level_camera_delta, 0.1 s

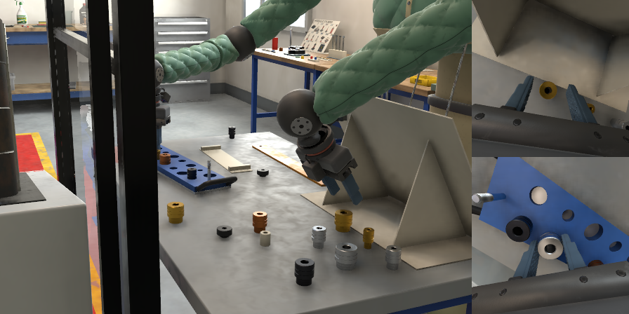R -234 424 1598, 0 100 0, 98 0 -22, 38. L 219 383 1125, 48 82 31, 54 0 -84, 55. Base. Camera 462, 0 27 96, 100 -1 0

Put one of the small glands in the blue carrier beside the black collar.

R500500500500500500488 L500510501 B500500500
